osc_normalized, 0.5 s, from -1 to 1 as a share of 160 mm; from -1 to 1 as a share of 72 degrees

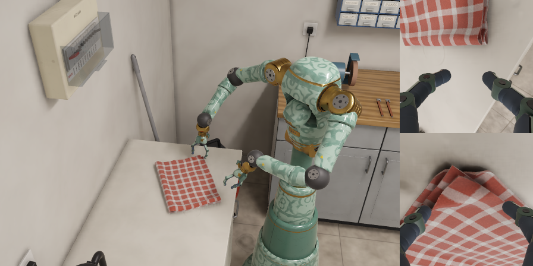R 295 -361 933, 28 14 -95, -44 90 1, 56, tips 0 -33 96, 0 33 97. L 360 -55 1002, 45 -35 -82, -72 40 -56, 24, tips 0 18 96, 0 -17 97. Camera 1179 923 2169, -46 -67 -58, -82 57 -1

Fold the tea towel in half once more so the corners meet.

[-0.008, 0.003, -0.068, 0.000, 0.000, 0.000, -0.35, 0.000, 0.000, 0.000, 0.000, 0.000, 0.000, 0.000, 0.000, 0.000, 0.000, 0.000, 0.000, 0.42, 0.000, 0.000, 0.000, 0.000, 0.000, 0.000]
